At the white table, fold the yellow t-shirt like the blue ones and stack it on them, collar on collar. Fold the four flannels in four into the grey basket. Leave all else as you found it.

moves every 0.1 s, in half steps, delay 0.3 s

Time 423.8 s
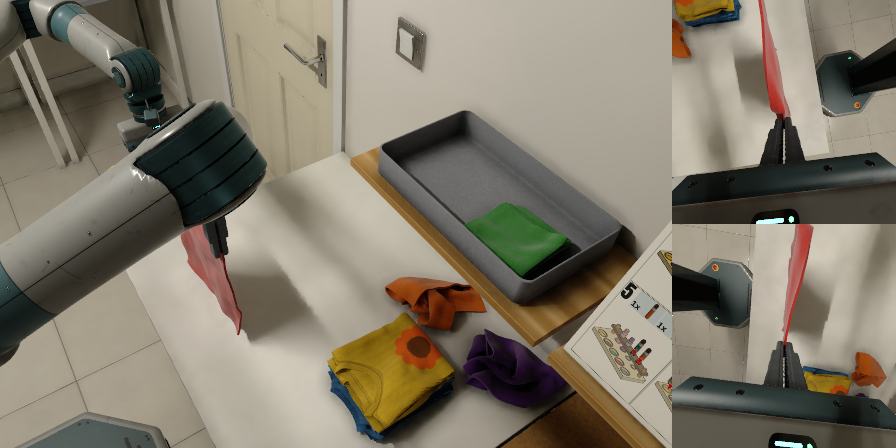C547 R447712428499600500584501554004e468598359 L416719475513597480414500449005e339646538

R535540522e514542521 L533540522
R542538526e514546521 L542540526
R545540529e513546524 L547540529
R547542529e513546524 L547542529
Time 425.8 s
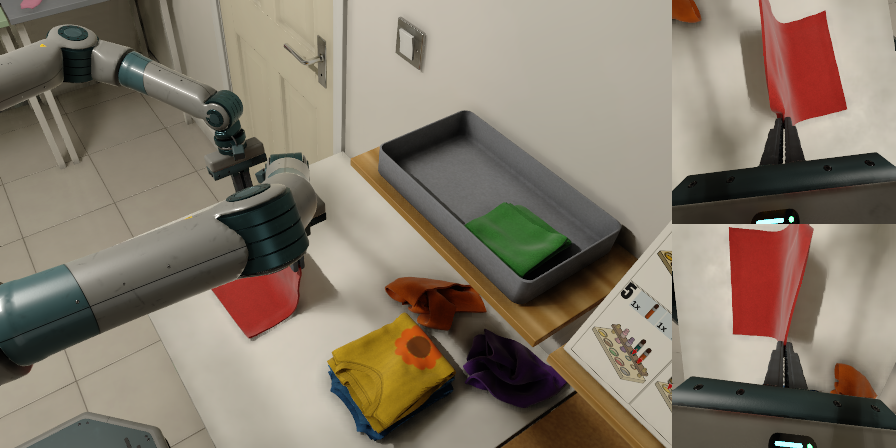C547 R482749451502600501584497554004e476638375 L451757498515597481414503448004e360667528

R525526514503500497500 L525524516e524522481
R522522513 L523520515503500497500e523516484
L515514508
R507506502501500498500
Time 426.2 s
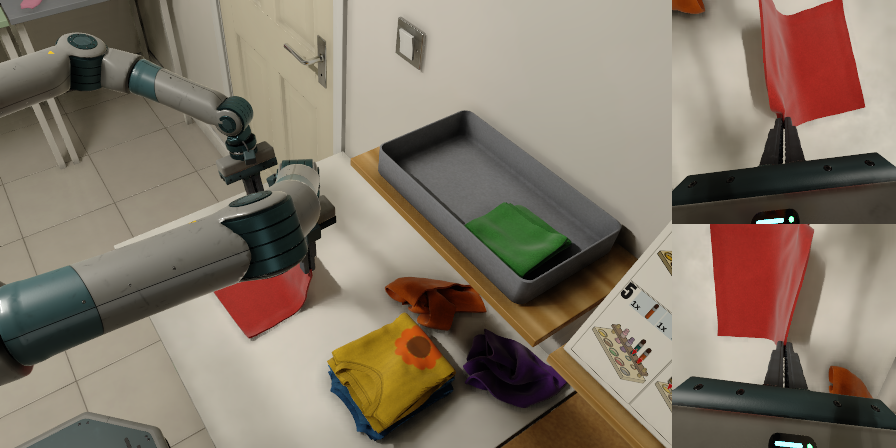C547 R486753453503600503584496554004e475644377 L456761501516597482414505449004e364671525

hold
hold
hold
hold
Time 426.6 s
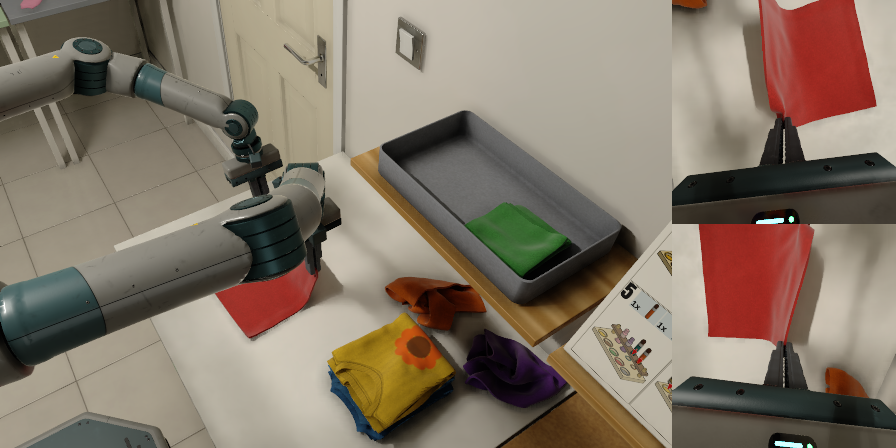C547 R488755455504600503584495554004e475646378 L458763502517597483414506449004e365672524

R494496491501500498500 L494496493501498496500
R488492485504500493500e507494481 L491492488502498493500
R481490476506500490500e513492470 L485488481506500490500
R478488473508500490500e515496465 L481486476506500490500
R475490469509500487500e516498460 L479486475508500490500
